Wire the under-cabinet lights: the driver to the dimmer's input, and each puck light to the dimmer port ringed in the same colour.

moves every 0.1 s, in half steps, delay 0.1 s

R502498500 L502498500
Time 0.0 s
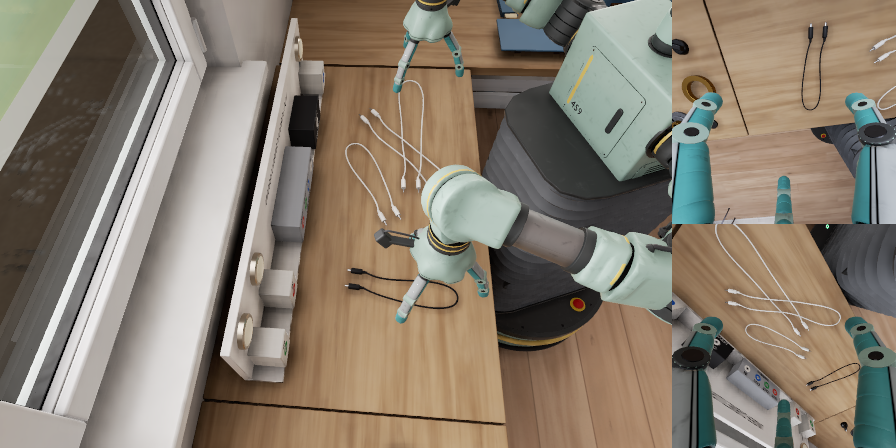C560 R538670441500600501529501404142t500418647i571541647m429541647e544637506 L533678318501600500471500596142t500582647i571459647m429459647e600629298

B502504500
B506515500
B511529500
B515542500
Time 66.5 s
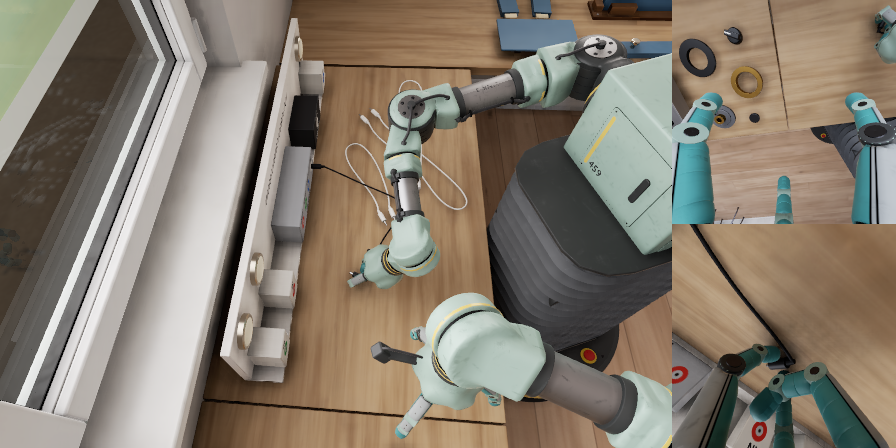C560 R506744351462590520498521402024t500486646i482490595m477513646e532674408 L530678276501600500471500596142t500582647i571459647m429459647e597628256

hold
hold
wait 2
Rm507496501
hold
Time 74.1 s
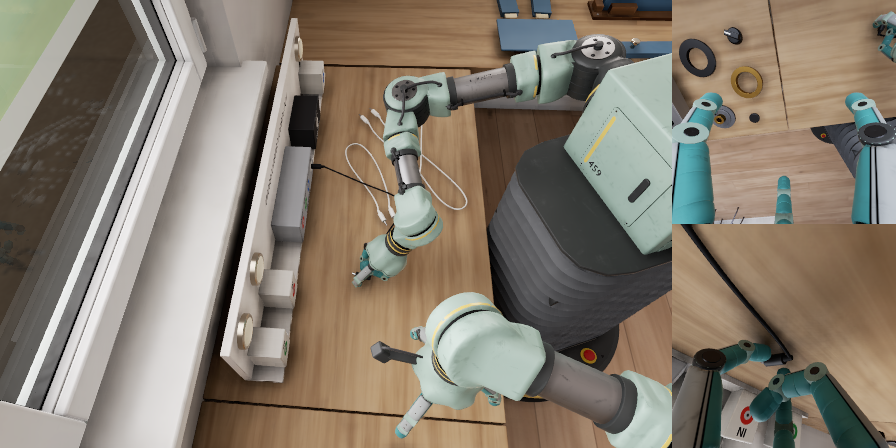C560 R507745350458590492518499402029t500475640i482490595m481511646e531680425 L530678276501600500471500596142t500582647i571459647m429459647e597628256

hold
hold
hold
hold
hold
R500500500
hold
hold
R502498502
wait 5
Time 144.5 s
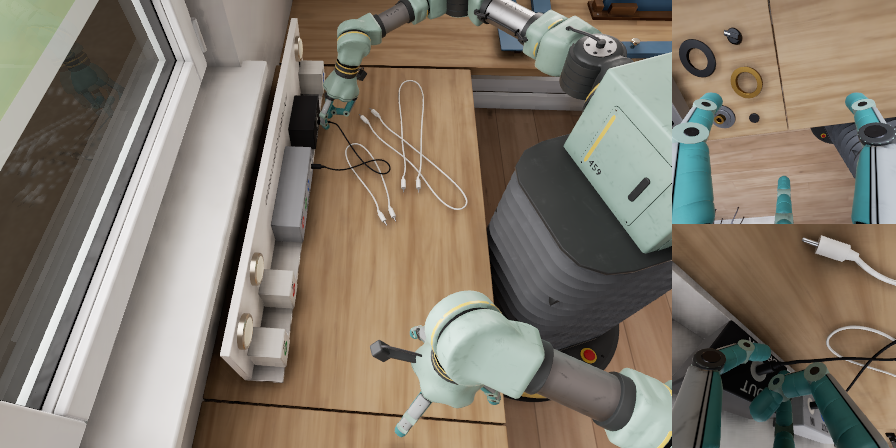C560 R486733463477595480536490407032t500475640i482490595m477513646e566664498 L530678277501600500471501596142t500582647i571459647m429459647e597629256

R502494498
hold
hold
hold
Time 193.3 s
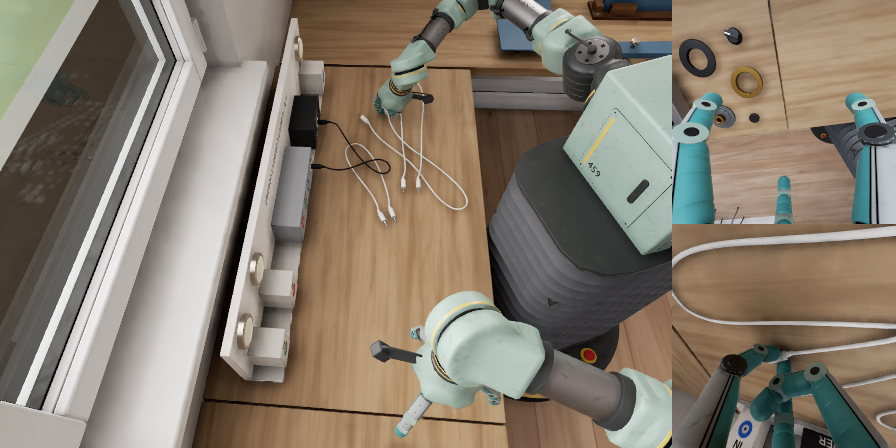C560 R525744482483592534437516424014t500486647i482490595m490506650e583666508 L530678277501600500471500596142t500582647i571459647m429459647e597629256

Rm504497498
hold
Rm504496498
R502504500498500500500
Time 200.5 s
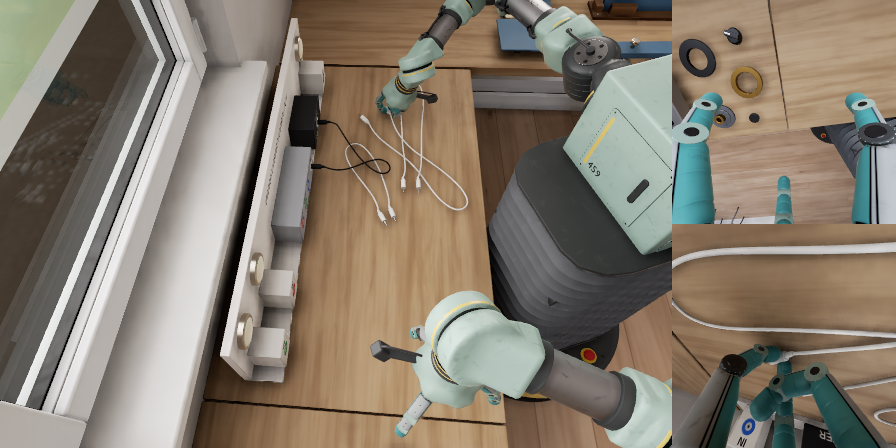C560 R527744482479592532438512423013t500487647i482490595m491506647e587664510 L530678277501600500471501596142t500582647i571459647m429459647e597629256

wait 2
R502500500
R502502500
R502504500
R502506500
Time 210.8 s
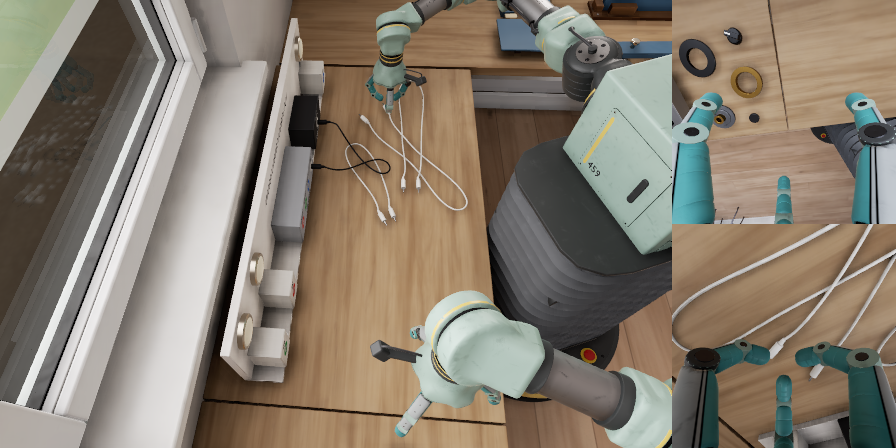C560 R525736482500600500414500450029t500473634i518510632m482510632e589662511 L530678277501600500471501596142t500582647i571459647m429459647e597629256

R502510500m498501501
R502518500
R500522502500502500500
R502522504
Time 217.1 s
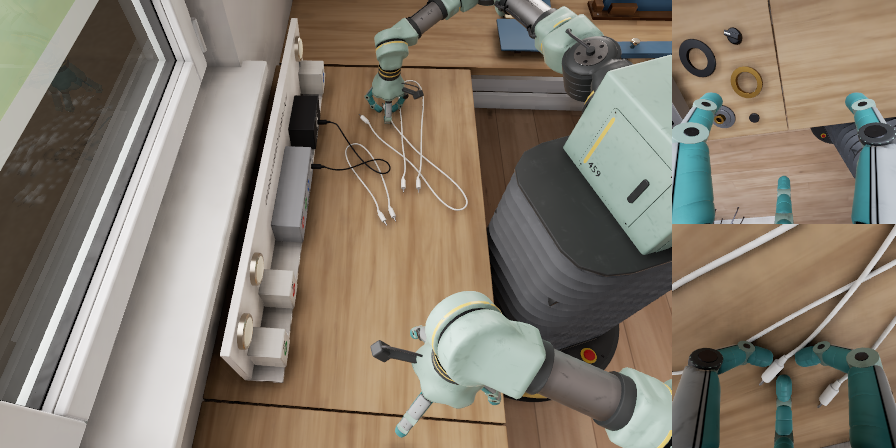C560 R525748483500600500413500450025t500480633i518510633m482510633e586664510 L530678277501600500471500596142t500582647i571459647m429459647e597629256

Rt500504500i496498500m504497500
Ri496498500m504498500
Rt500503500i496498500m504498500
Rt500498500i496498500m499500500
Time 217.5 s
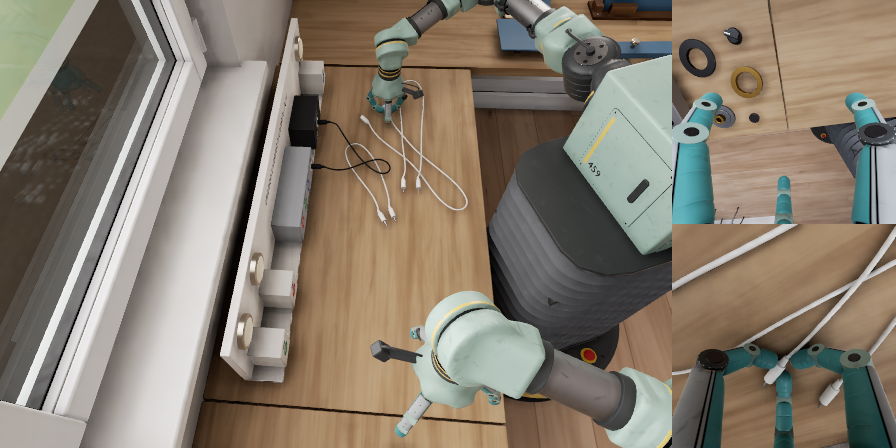C560 R525748483500600500413500450015t500484632i513508632m487508632e586664510 L530678277501600500471500596142t500582647i571459647m429459647e597629256

Ri496497500m499500500
Ri496497500
Ri496498501
Ri496498501
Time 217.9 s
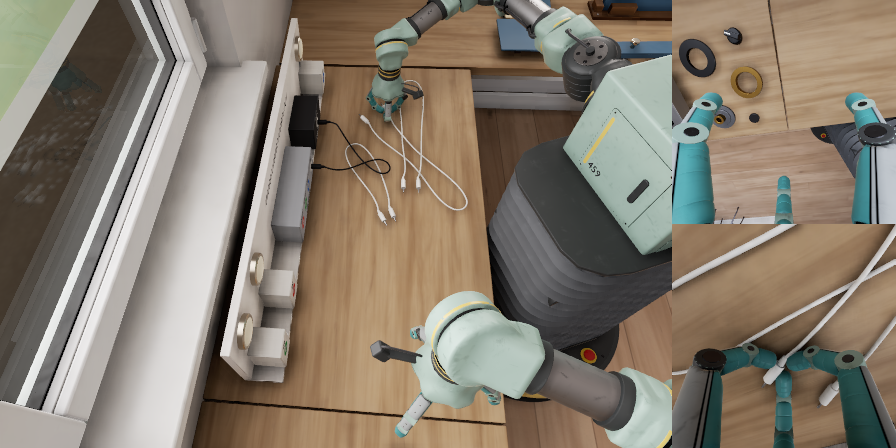C560 R525748483500600500413500450014t500482632i510506632m486508632e586664510 L530678277501600500471500596142t500582647i571459647m429459647e597629256

Ri496498501
Rt500502500i499499499m502499499
Rt500504499i497498497m505497498
hold
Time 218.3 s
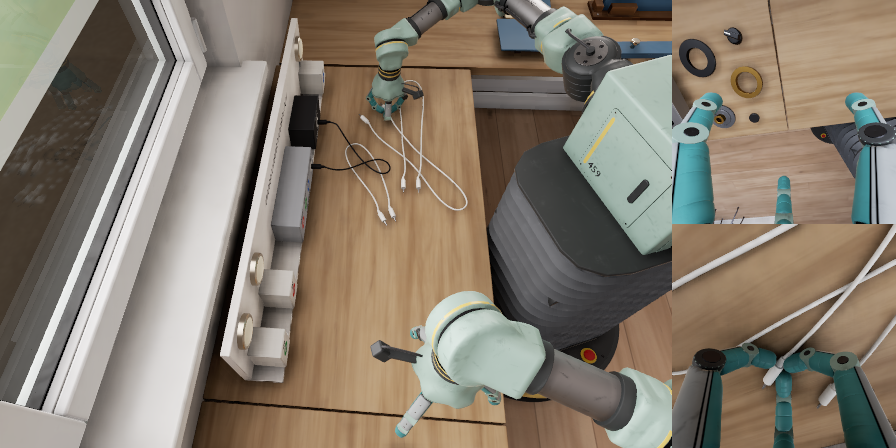C560 R525748483501600500413500450010t500483632i506504631m488507631e586664510 L530678277501600500471500596142t500582647i571459647m429459647e597629256

Rt500503499
Rt500503500m502499499
Ri499499499m502499499
Rt500502500
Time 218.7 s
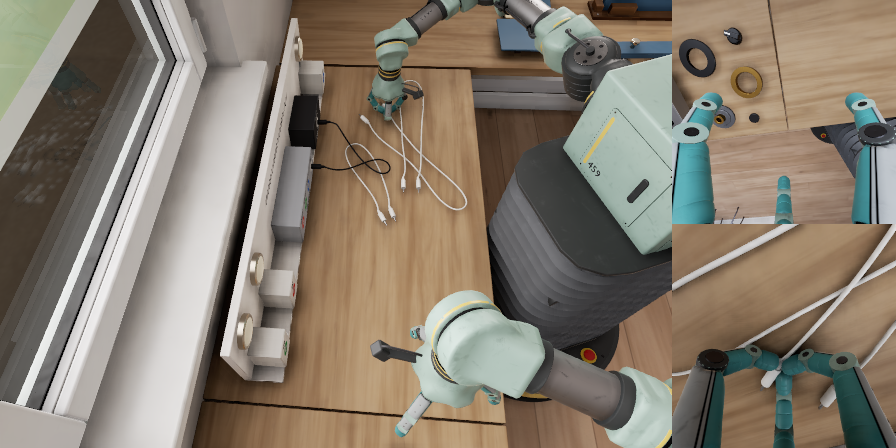C560 R525748483501600500413501451005t500485631i505503630m490506631e586664510 L530678277501600500471501596142t500582647i571459647m429459647e597629256

Rt500501500i500499500m501499500
Rt500498501i505502502m497501501
R502492498t500494501i511506502m493504501
R502486498t500494502i513507502m492504502
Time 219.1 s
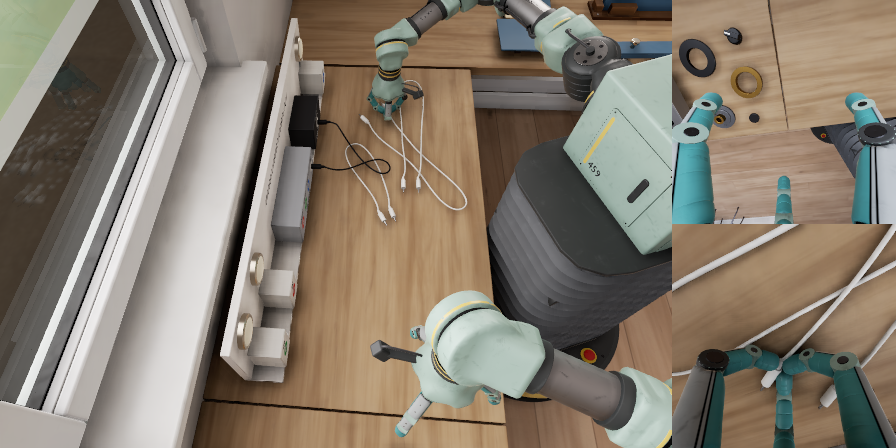C560 R525748483501600500413501450011t500484631i509505631m488507631e586664510 L530678277501600500471501596142t500582647i571459647m429459647e597629256

R504470498t500494502i511506502m493504502
R508448498i505503501
R514424498t500499500i502501500m499501500
R522404496
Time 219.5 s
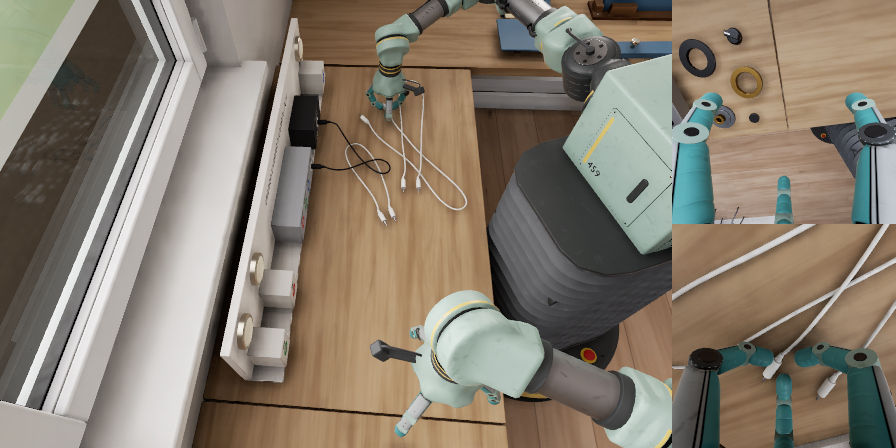C560 R526742483501600500413500450027t500478633i518511633m482511633e588663510 L530678277501600500471501596142t500582647i571459647m429459647e597629256

R528398496
R532406496
R528426498
hold
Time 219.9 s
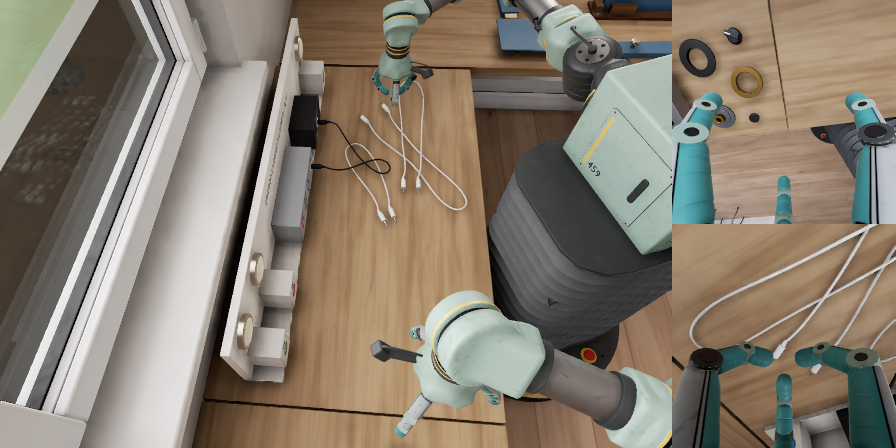C560 R529729482500600500413500450026t500479633i519511632m482511632e593660512 L530678277501600500471501596142t500582647i571459647m429459647e597629256

hold
hold
hold
hold
hold
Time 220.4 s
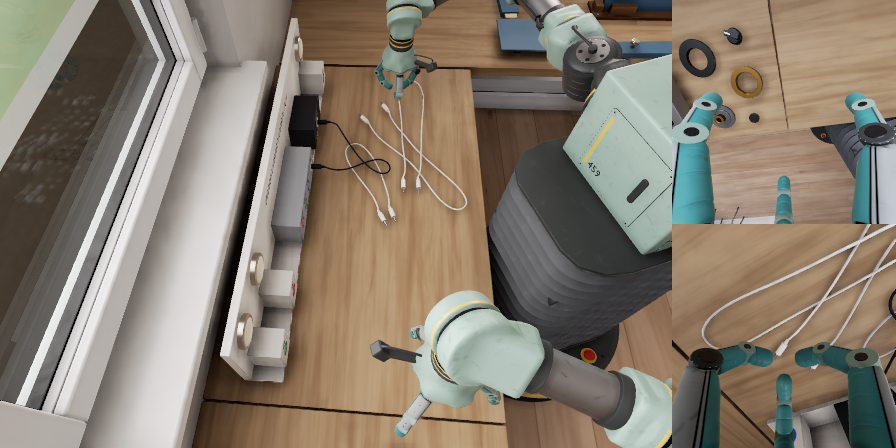C560 R531725483501600500413500450026t500479633i519511632m482511632e595658513 L530678277501600500471501596142t500582647i571459647m429459647e597629256

R502496496500498502500
R500496488496494502500
R496498476492486504500
R492498462486478506500
R488498446480468510500
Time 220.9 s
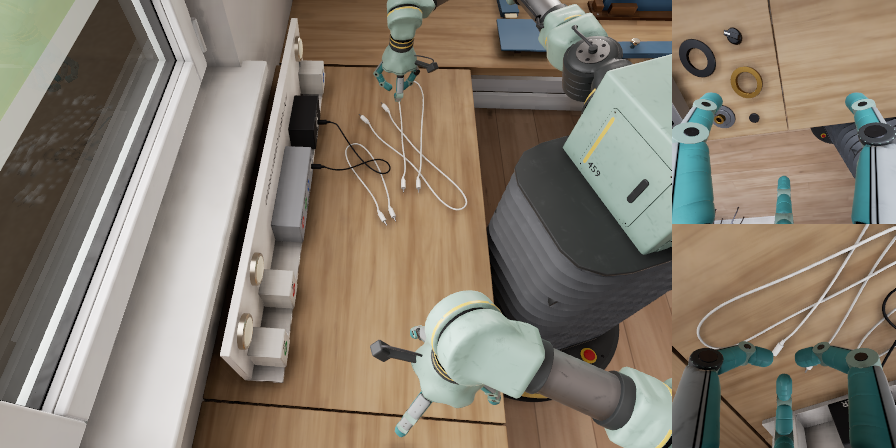C560 R530725480499600497416497445026t500479633i519511632m482511632e595659513 L530678277501600500471501596142t500582647i571459647m429459647e597629256

R484494430474460516500
R483490414468454520500
R481484400462448526500
R481476388458446530500
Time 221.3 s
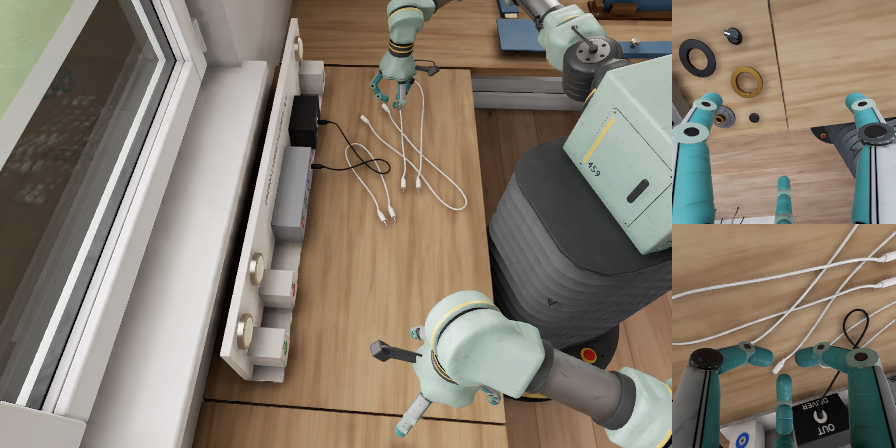C560 R527725469494598483430483431026t500479633i519511632m482511632e594659512 L530678277501600500471501596142t500582647i571459647m429459647e597629256

R479466378452444536500
R479456370450446542500
R477442368448450548500
R475430370446456554500
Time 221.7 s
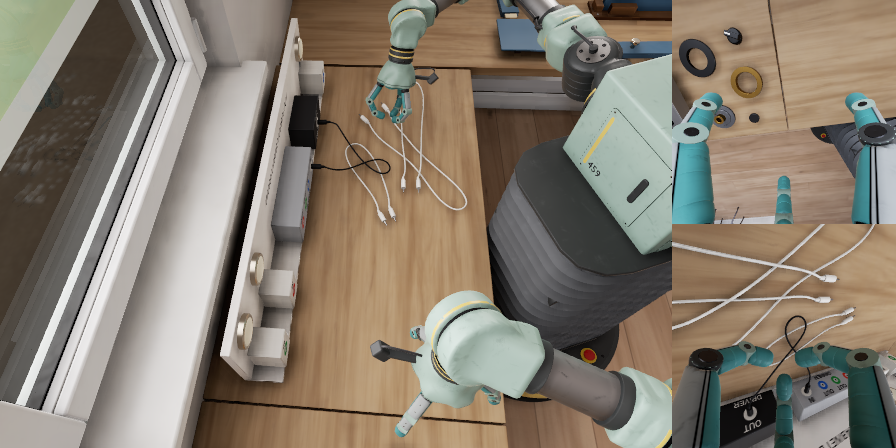C560 R523720449485588455459453422026t500479633i519511632m482511632e593659512 L530678277501600500471501596142t500582647i571459647m429459647e597629256

R473418376446464558500
R469408386446472562500
R467402398448482562500
R463398416452492562500
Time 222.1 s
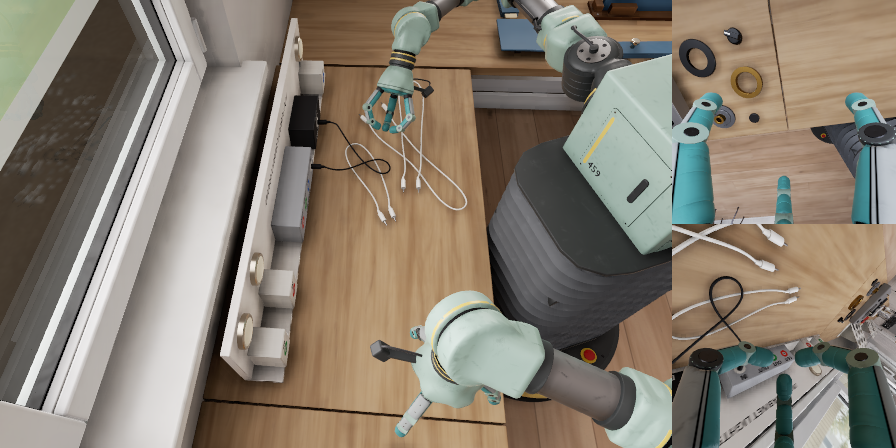C560 R518706428473564429493425435026t500479633i519511632m482511632e592660512 L530678277501600500471501596142t500582647i571459647m429459647e597629256

R458400434458502560500
R454406452464512556500
R454414468470518552500
R454426484476524546500
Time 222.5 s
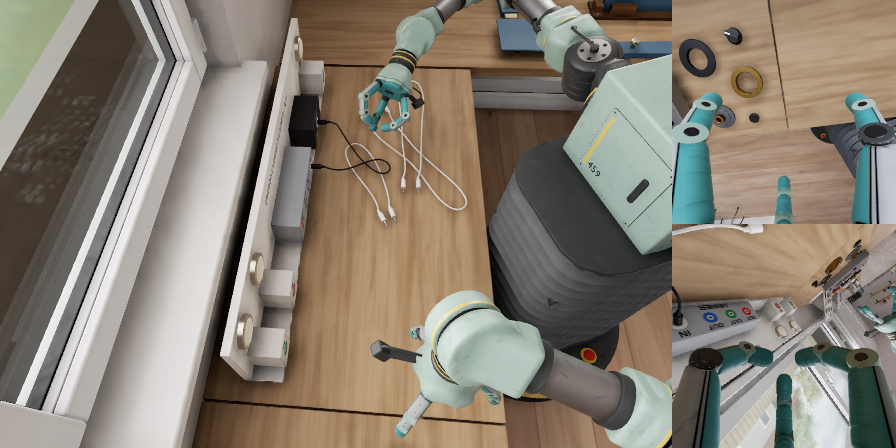C560 R511690417456535417519414453026t500479633i519511632m482511632e591661511 L530678277501600500471501596142t500582647i571459647m429459647e597629256

R454438498484528540500
R456450508490530534500
R460462514494530528500
R468472516498530522500
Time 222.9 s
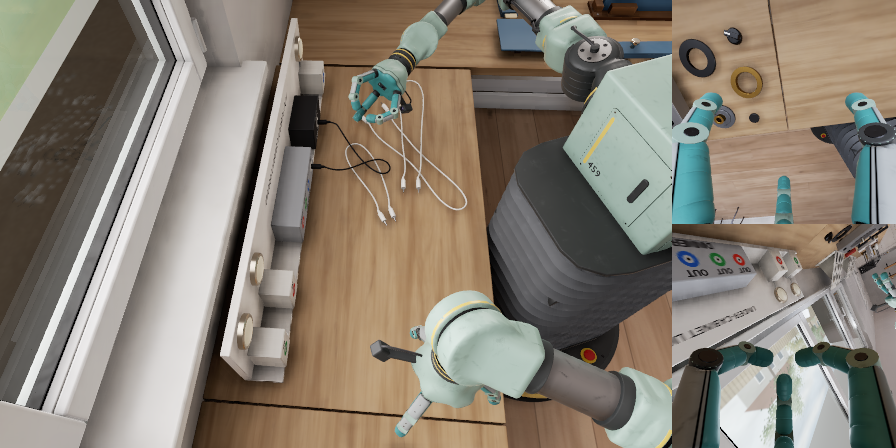C560 R502680418437515423532416457026t500479633i519511632m482511632e590661511 L530678277501600500471501596142t500582647i571459647m429459647e597629256

R472480518500528516500
R478490520504524512500
R484494516504520508500
R490496512504514506500
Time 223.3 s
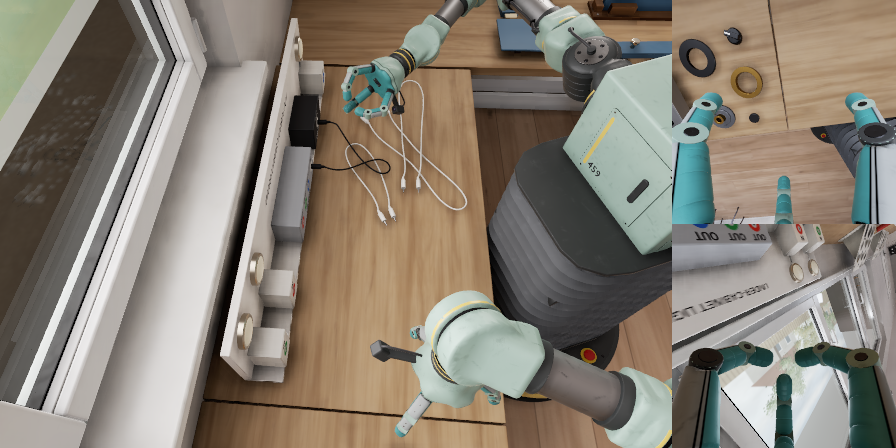C560 R498678421427510433533419452026t500479633i519511632m482511632e589661511 L530678277501600500471501596142t500582647i571459647m429459647e597629256

R494496508
hold
hold
R502498500
hold
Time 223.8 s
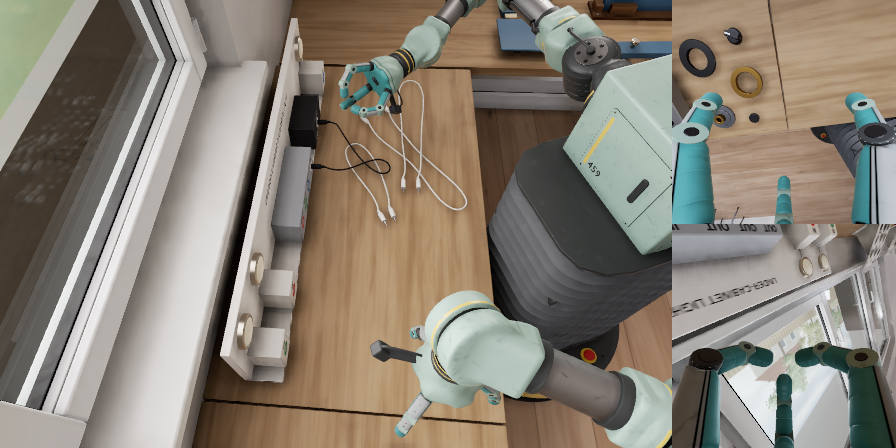C560 R497678422424510436532419450026t500479633i519511632m482511632e589661511 L530678277501600500471501596142t500582647i571459647m429459647e597629256

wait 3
Rt500499501i501500501m499500501
Rt500489509i510505509m490506509
Rt500469516i528516516m471516516
Rt500453513i539523514m460523514
Rt500459505i541524504m459524504
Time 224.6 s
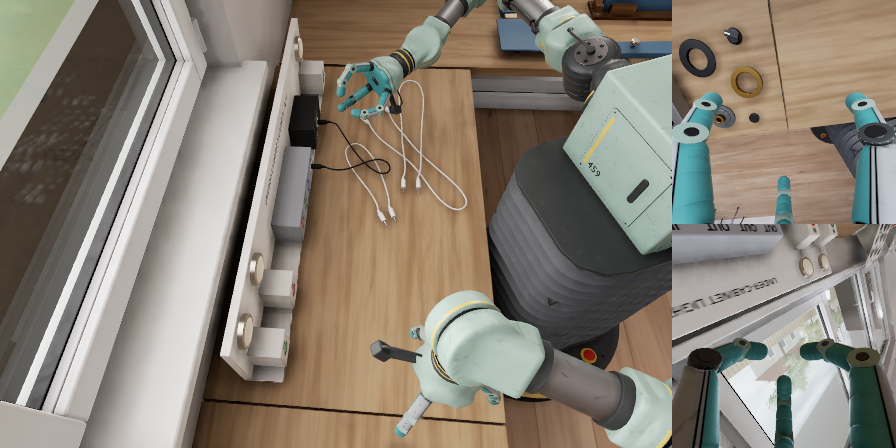C560 R497678422424510436532419450070t500457647i537521646m463521646e589661511 L530678277501600500471501596142t500582647i571459647m429459647e597629256

Rt500471498
hold
hold
Rt500498499
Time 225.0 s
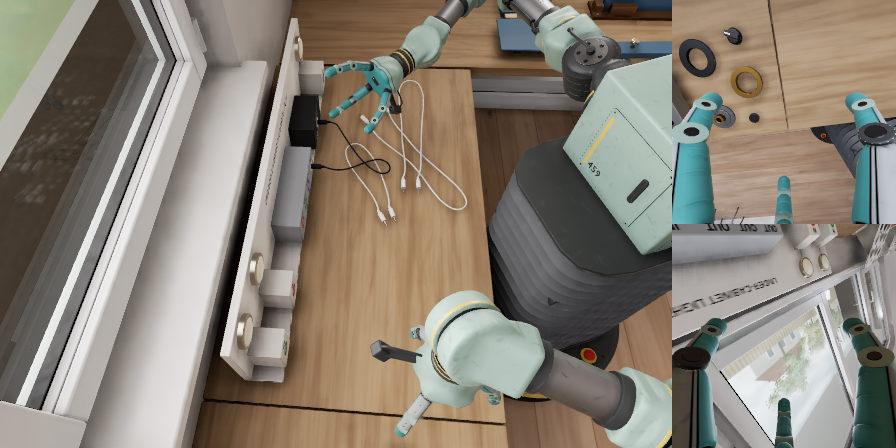C560 R497678422424510436532419450142t500420648i570540647m431540647e589661511 L530678277501600500471501596142t500582647i571459647m429459647e597629256

hold
R500498502500502502500
R496498506502506502500
R490500512504512502500
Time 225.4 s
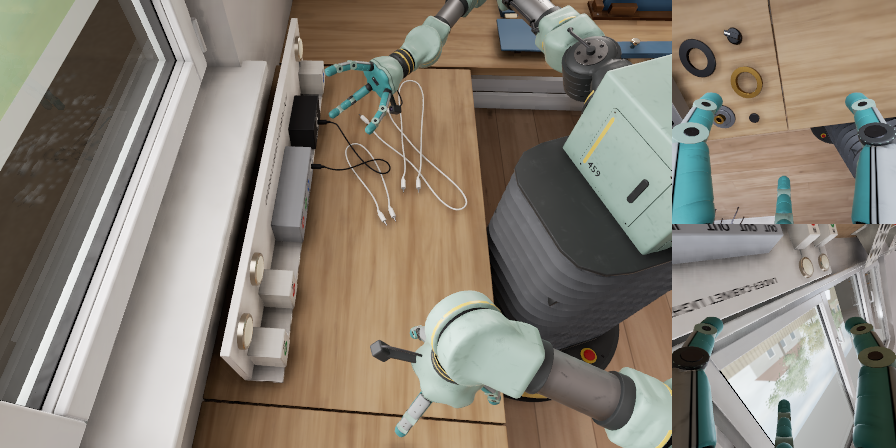C560 R496678422424509436532420450142t500418647i571541647m430541647e589661511 L530678277501600500471501596142t500582647i571459647m429459647e597629256

R486502518506516502500
R480506528508522504500
R474510538512528504500
R472518546516532502500
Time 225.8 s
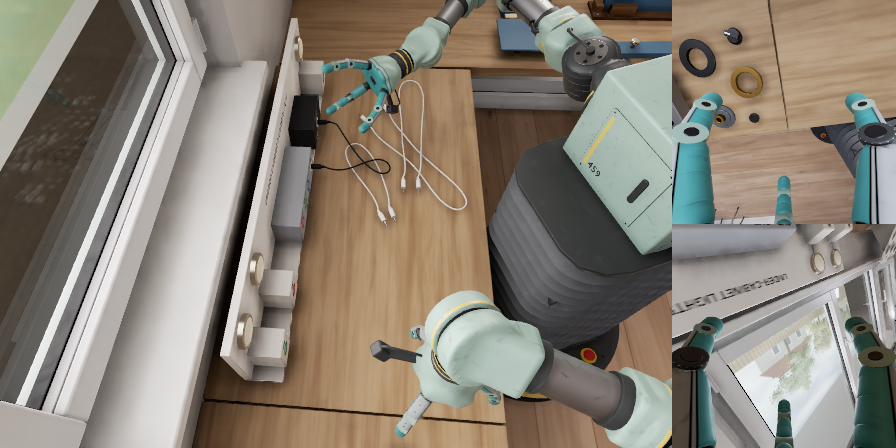C560 R494678425419510442529421446142t500418647i571541647m430541647e589661511 L530678277501600500471501596142t500582647i571459647m429459647e597629256

R472528556522536498500
R474540564530540494500
R480552572538542488500
R489564578546542482500
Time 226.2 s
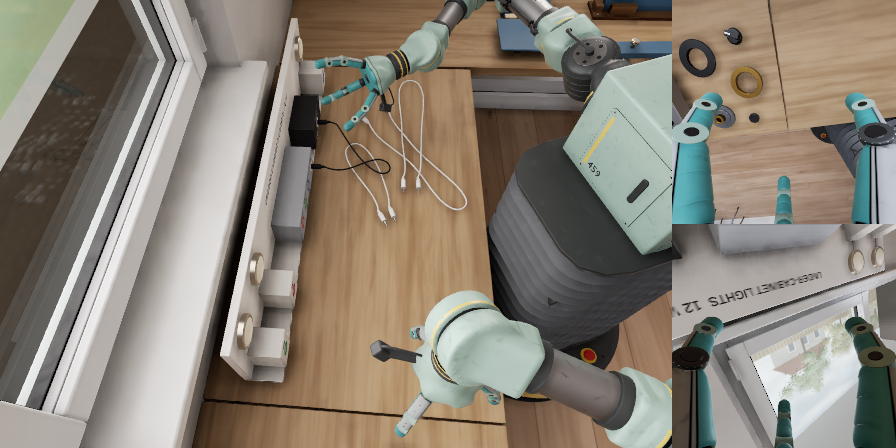C560 R489682434410515459518428433142t500418647i571541647m430541647e588662510 L530678277501600500471501596142t500582647i571459647m429459647e597629256

R501574584554542476500
R515582588562538468500
R529586590568534462500
R543586590574526454500
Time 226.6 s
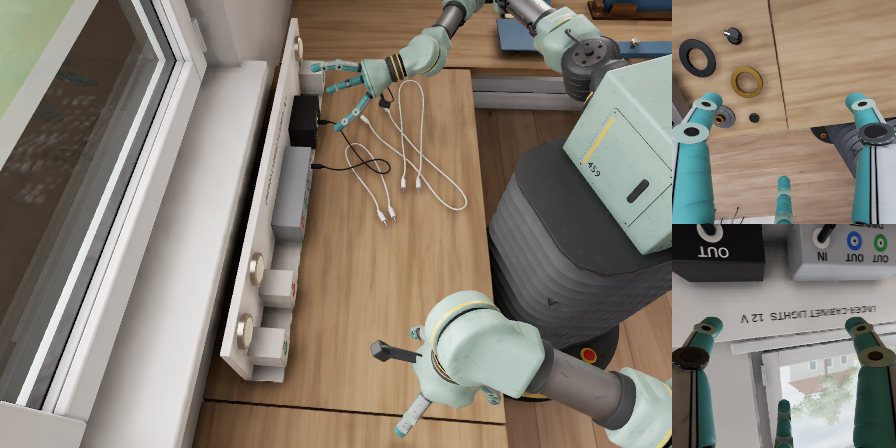C560 R487694448406533487494448415142t500418647i571541647m430541647e586663510 L530678277501600500471501596142t500582647i571459647m429459647e597629256

R559584590578520449500
R571578586580512441500
R579572581578504437500
R586562573576494433500
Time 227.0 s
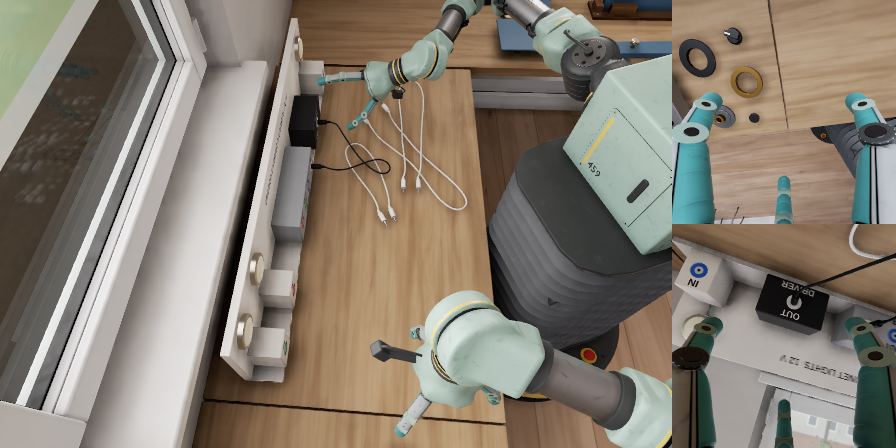C560 R497711464421558520474497404142t500418647i571541647m430541647e585664509 L530678277501600500471501596142t500582647i571459647m429459647e597629256

R588550565572488430500
R586538557568482430500
R582528549562478432500
R574518542556476436500
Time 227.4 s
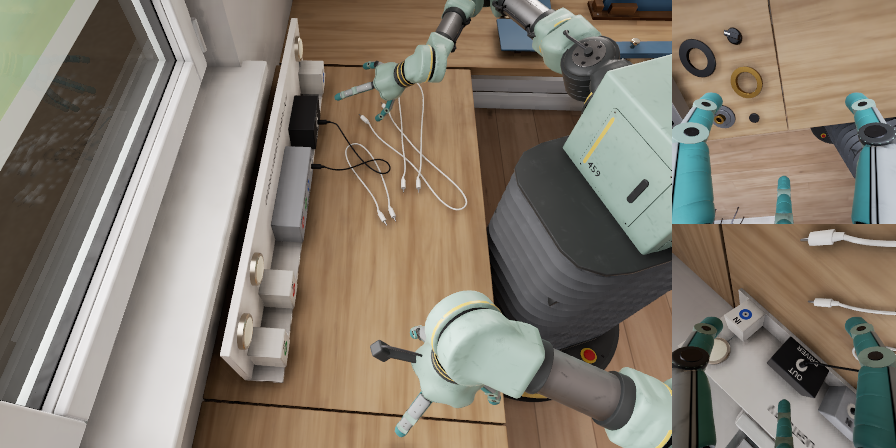C560 R511720475443571541488543410142t500418647i571541647m430541647e584665509 L530678277501600500471501596142t500582647i571459647m429459647e597629256

R566510536550476440500
R556504532542476446500
R546500526536478454500
R536498520528480462500
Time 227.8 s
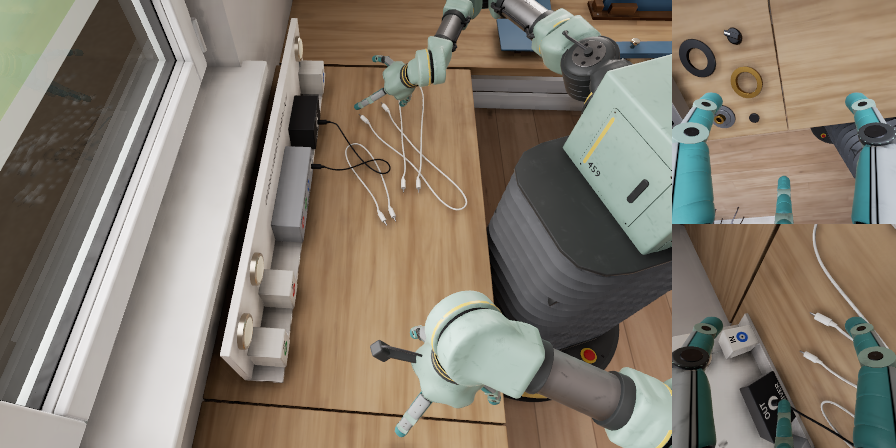C560 R520722481458574553513563424142t500418647i571541647m430541647e583665508 L530678277501600500471501596142t500582647i571459647m429459647e597629256

R528498514520484470500
R520498508514488480500
hold
hold
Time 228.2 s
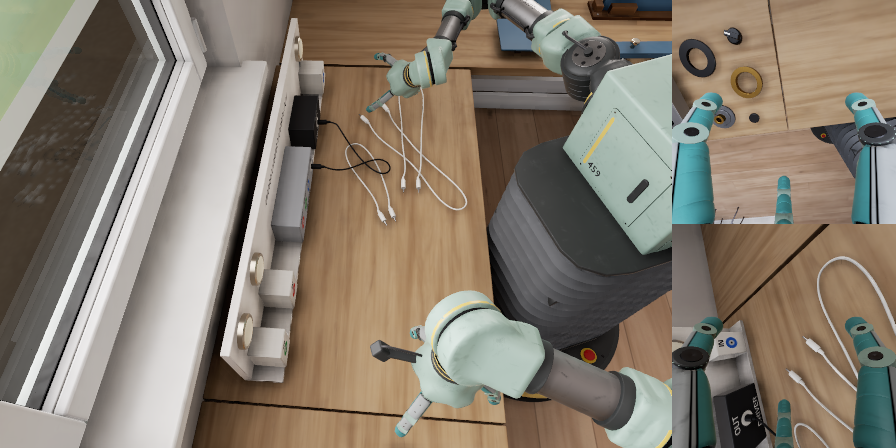C560 R525723484466573559533568435142t500418647i571541647m430541647e583666508 L530678277501600500471501596142t500582647i571459647m429459647e597629256

hold
R502496500
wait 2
R502500500t500502500i499499500m501499500
R502504498502500500500t500511500i492495500m508495500
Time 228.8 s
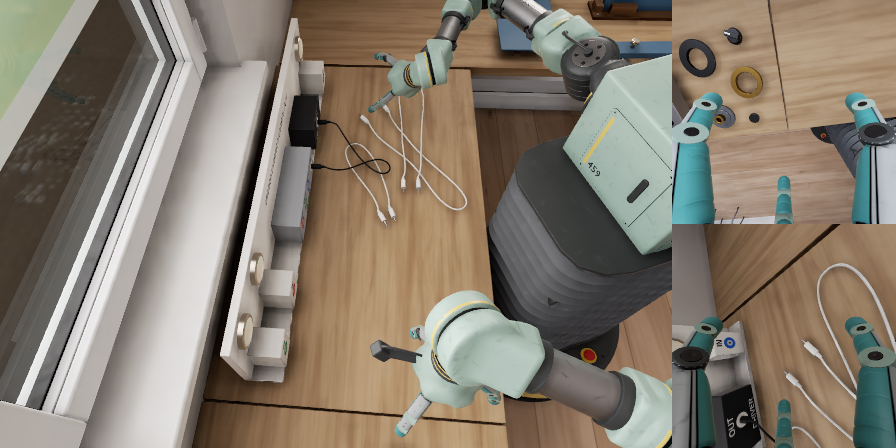C560 R526723484467573560535569436142t500418647i571541647m430541647e583666508 L530678277501600500471501596142t500582647i571459647m429459647e597629256

R502514498t500512500i490494500m510494500
R504522498504500502500t500510499i491495499m509495499
R504532500506502504500t500507499i491495499m509495499
R504538500508502504500t500505500i490495500m509494500
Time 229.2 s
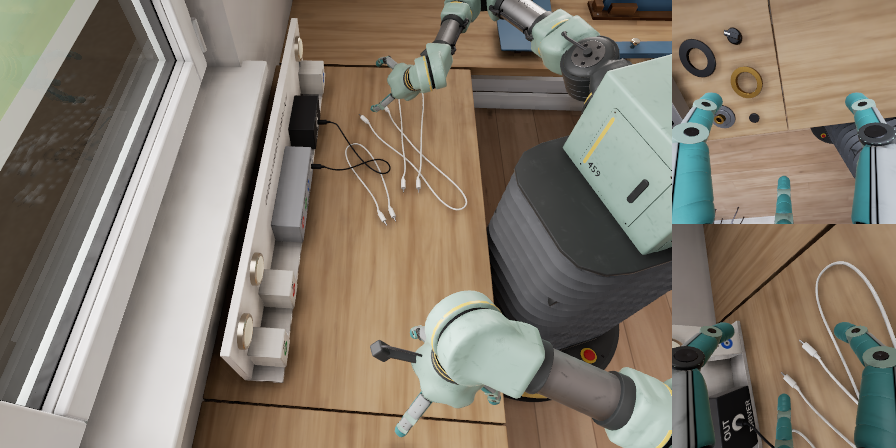C560 R526725484466572561535570437120t500432646i559534647m441534647e582667508 L530678277501600500471501596142t500582647i571459647m429459647e597629256

R506544500508502504500t500505500i489494500m510494500
R508546498508500504500t500506500i489494500m511494500
R508544498508500504500t500507500i490494500m510494500
R508540498506500504500t500508500i490494500m510494500
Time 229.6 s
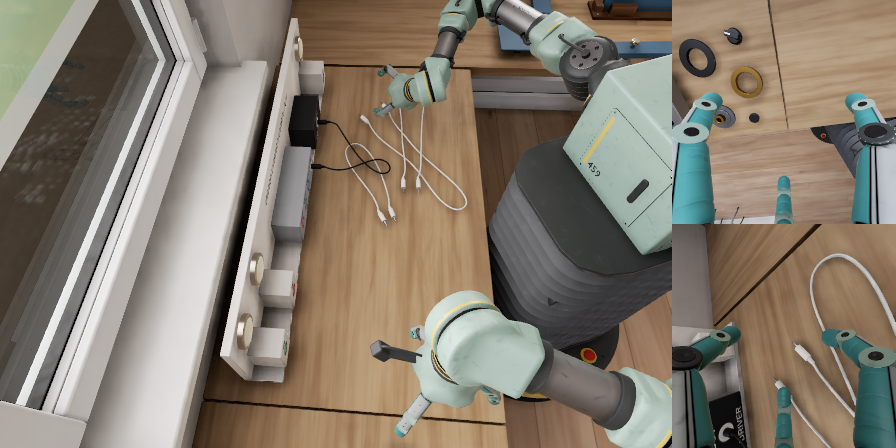C560 R527734484465568565533573440093t500441646i545526647m455526647e579671506 L530678277501600500471501596142t500582647i571459647m429459647e597629256

R506532498506500504500t500508500i490494500m510494500
R506526498t500509500i490494500m510494500
Rt500509500i490494500m510494500
R502506498502502502500t500512500i490494500m510494500
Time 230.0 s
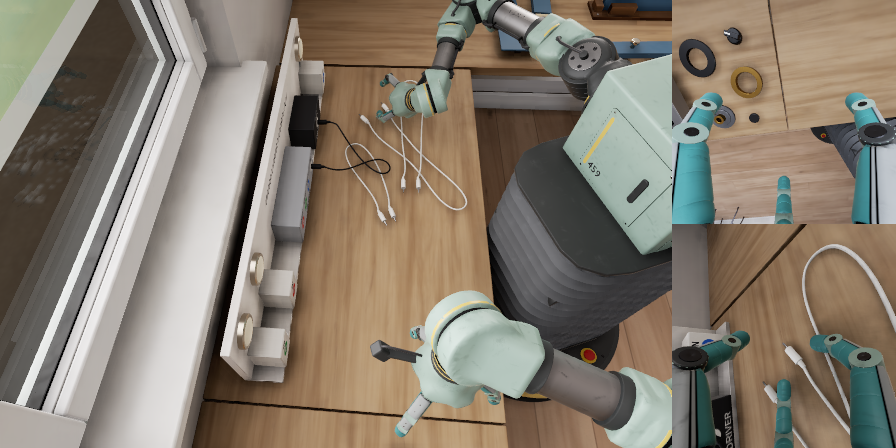C560 R527739484464566566531575442067t500452646i533519647m467519647e578674505 L530678277501600500471501596142t500582647i571459647m429459647e597629256

Rt500512500i489494500m511494500
Rt500512500i490494500m511494500
R502496500500500500500t500512500i490494500m511494500
Rt500512500i495497500m505497500
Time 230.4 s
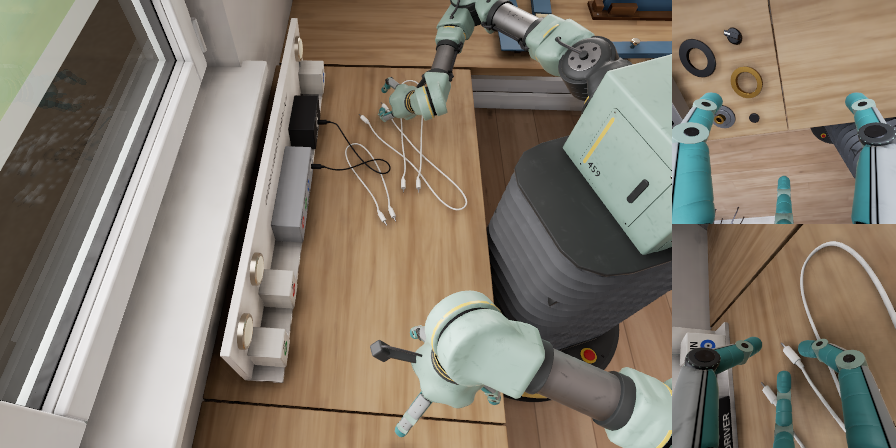C560 R527739484465565567530576442037t500467646i521512647m480512647e577675504 L530678277501600500471501596142t500582647i571459647m429459647e597629256

R502496500t500512500i496497500m504498500
Rt500502499i496498498m504498498
Rt500508496i485491493m515491493
Rt500502500i498499499m502499499
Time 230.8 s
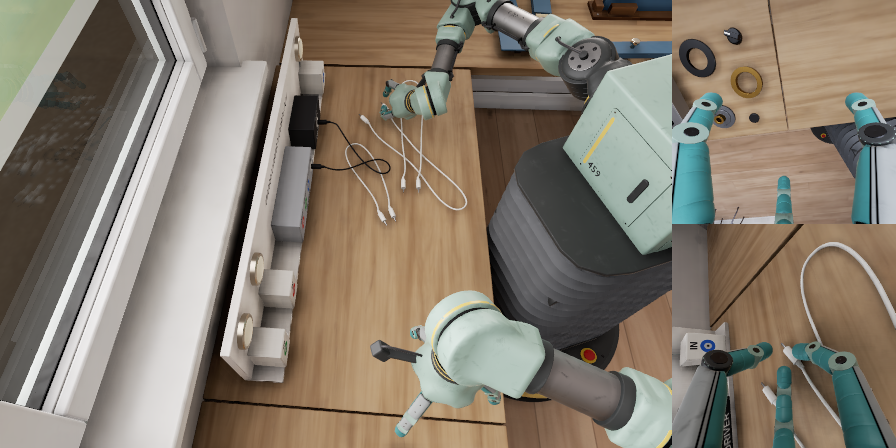C560 R527739484465565567531576442019t500477645i513508645m487508645e577674504 L530678277501600500471501596142t500582647i571459647m429459647e597629256

Rt500511497i490494495m510494495
Rt500497502i507504503m493504503
Rt500499500i502501501m498501501
Rt500498503i508505504m492504504
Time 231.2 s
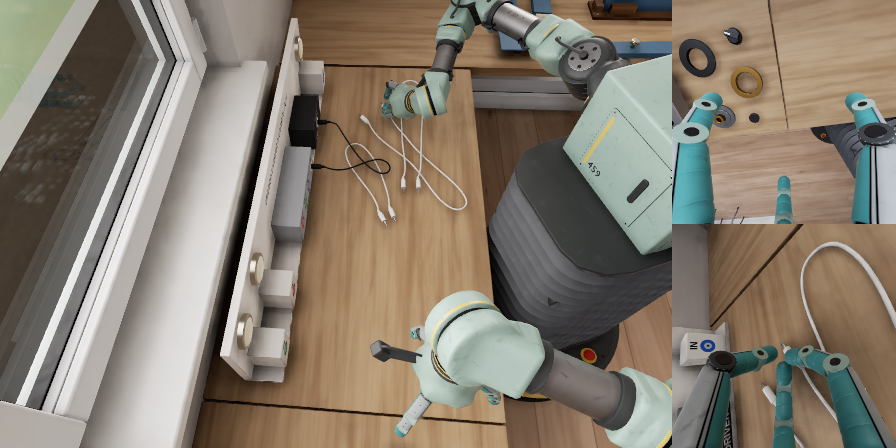C560 R527739484465565567531576442013t500481645i511506644m489506644e577674504 L530678277501600500471501596142t500582647i571459647m429459647e597629256

Rt500497501i508504502m492504502
R500498502t500497501
R496500506500498500500
R496502506
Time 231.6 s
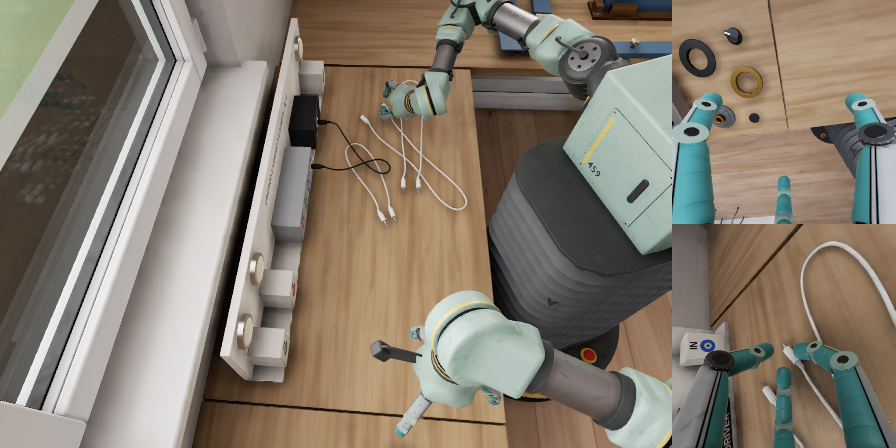C560 R527739484465565567531576442027t500478646i519510646m481510646e577674504 L530678277501600500471501596142t500582647i571459647m429459647e597629256

R496506504i500501500
R500508502
R502510500
R502508500
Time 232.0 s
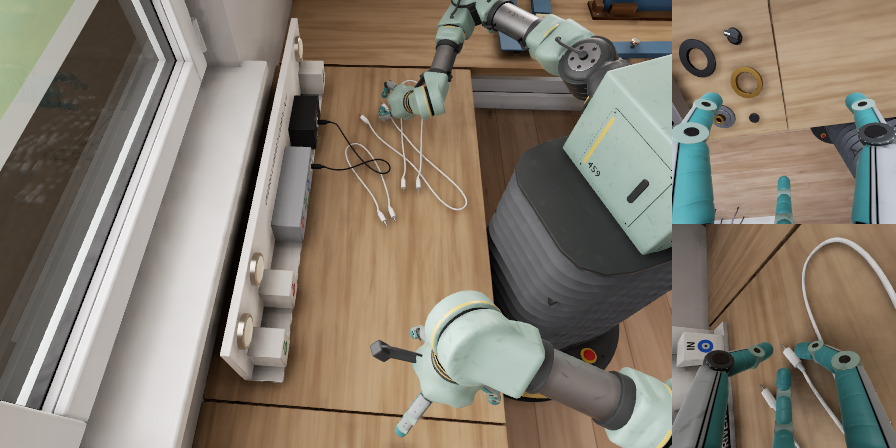C560 R526741485464565567531576443029t500477647i519511646m480511646e578675505 L530678277501600500471501596142t500582647i571459647m429459647e597629256

R502504498
hold
hold
hold
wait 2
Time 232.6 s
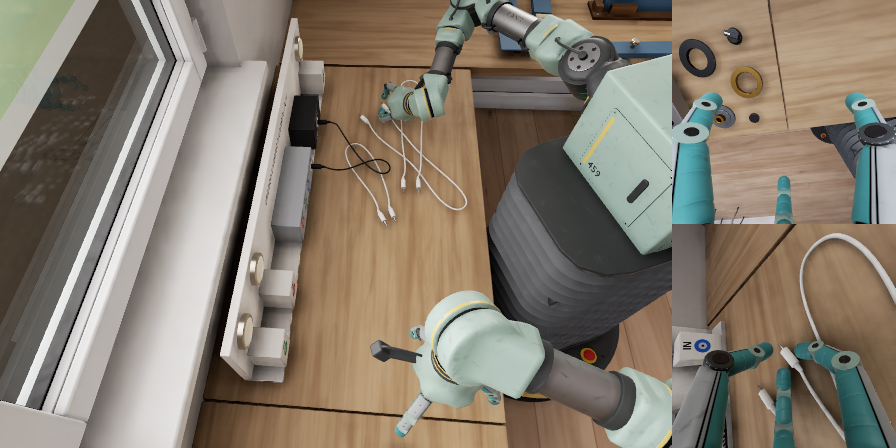C560 R526742485464565567531576443029t500477647i519512646m480511646e577675504 L530678277501600500471501596142t500582647i571459647m429459647e597629256

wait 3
R502498500
R502502500
R502504500
R502506500
hold
hold
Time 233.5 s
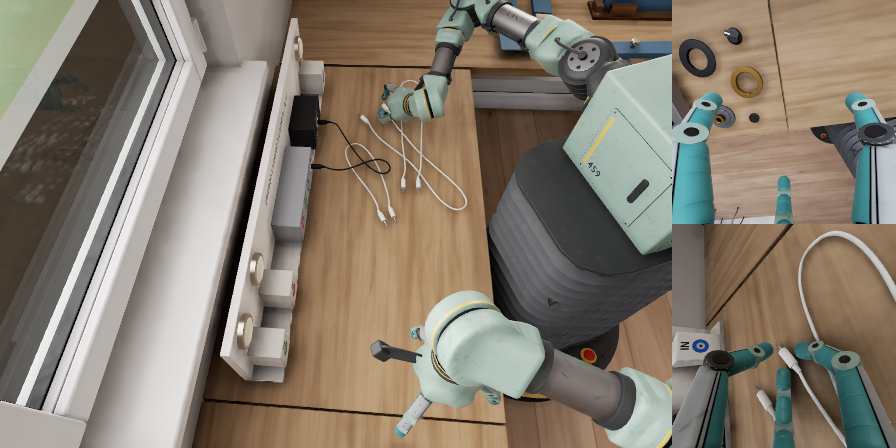C560 R526743485464565567531576443029t500477647i519511646m480511646e577676504 L530678277501600500471501596142t500582647i571459647m429459647e597629256

hold
Rt500504500i497498500m503499500
Rt500505500m504498500
Rt500505500i496498500m504498500
Rt500505500i496498500m504498500
